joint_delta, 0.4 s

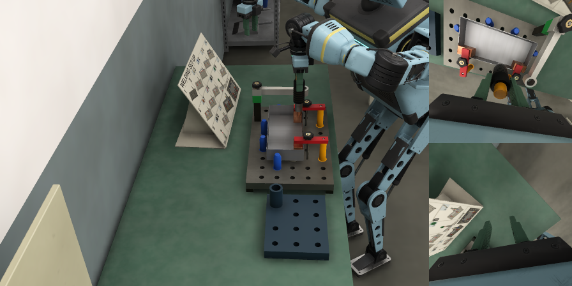R joints 137 78 -86 117 -75 109 -72, 384 -401 238, 0 0 -100, -91 -40 0, 40. L joints 136 29 -86 101 109 -99 47, 460 107 256, 0 0 -100, -44 -90 0, 37. Torso joints 409. Base. Camera 1279 1446 1165, -28 -76 -59, -91 40 -7

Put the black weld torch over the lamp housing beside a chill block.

R502504501505501500501500 L503501502504502499504490 B484499501
